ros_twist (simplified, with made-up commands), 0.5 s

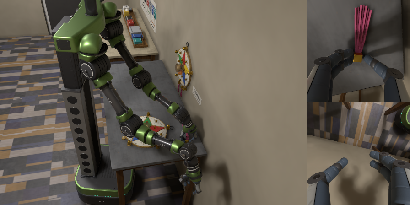R 619 -562 904, 0 0 -100, -58 82 0, 46, tips 0 -32 146, 12 31 146, -12 31 147. L 629 -153 819, -1 0 -100, 99 -14 -1, 23, tips 0 20 146, 12 -20 147, -12 -20 147. Base. Camera 416 -1319 2110, -2 77 -64, 100 5 4

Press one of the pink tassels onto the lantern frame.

right_twist: {linear: {x: 0.000, y: 0.000, z: 0.000}, angular: {x: 0.00, y: 0.00, z: 0.00}}
right_gripper: {position: 0.046}
right_thumb: {thumb_x: 0.000, thumb_y: 0.000, thumb_z: 0.000}
right_index: {index_x: 0.000, index_y: 0.000, index_z: 0.000}
right_middle: {middle_x: 0.000, middle_y: 0.000, middle_z: 0.000}
left_twist: {linear: {x: 0.000, y: 0.000, z: 0.000}, angular: {x: 0.00, y: 0.00, z: 0.00}}
left_gripper: {position: 0.000}
left_thumb: {thumb_x: 0.000, thumb_y: -0.012, thumb_z: -0.002}
left_index: {index_x: 0.000, index_y: 0.008, index_z: 0.000}
left_middle: {middle_x: 0.000, middle_y: 0.008, middle_z: 0.000}
cmd_vel: {linear: {x: 0.000, y: 0.000}, angular: {z: 0.000}}
